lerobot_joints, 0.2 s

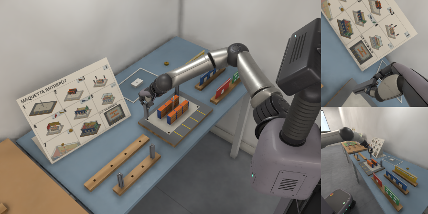R joints 122 67 40 97 -118 -52 74, 542 -369 859, 0 0 -100, 85 -52 0, 4, tips 13 29 104, 14 52 105, 6 38 52, -9 35 47. Torso joints 716. Base. Camera 310 604 1809, 12 -71 -69, -99 -16 -1
{"j1.pos": 121.9, "j2.pos": 67.0, "j3.pos": 40.1, "j4.pos": 97.3, "j5.pos": -118.4, "j6.pos": -52.2, "j7.pos": 73.9, "grip.pos": 5, "thumb_x.pos": 12.8, "thumb_y.pos": 28.7, "thumb_z.pos": 104.4, "index_x.pos": 13.5, "index_y.pos": 52.1, "index_z.pos": 105.2, "middle_x.pos": 5.8, "middle_y.pos": 38.1, "middle_z.pos": 52.3, "ring_x.pos": -8.7, "ring_y.pos": 35.1, "ring_z.pos": 47.0, "t1.pos": 715.5, "forward.pos": 0.0, "left.pos": 0.0, "turn_left.pos": 0.0}

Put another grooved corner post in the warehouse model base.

{"j1.pos": 119.8, "j2.pos": 67.4, "j3.pos": 38.9, "j4.pos": 94.4, "j5.pos": -119.2, "j6.pos": -48.3, "j7.pos": 73.0, "grip.pos": 0, "thumb_x.pos": 13.7, "thumb_y.pos": 38.9, "thumb_z.pos": 101.4, "index_x.pos": 14.0, "index_y.pos": 42.7, "index_z.pos": 102.8, "middle_x.pos": 5.8, "middle_y.pos": 38.1, "middle_z.pos": 52.3, "ring_x.pos": -8.7, "ring_y.pos": 35.1, "ring_z.pos": 47.0, "t1.pos": 715.5, "forward.pos": 0.1, "left.pos": 0.0, "turn_left.pos": 0.0}
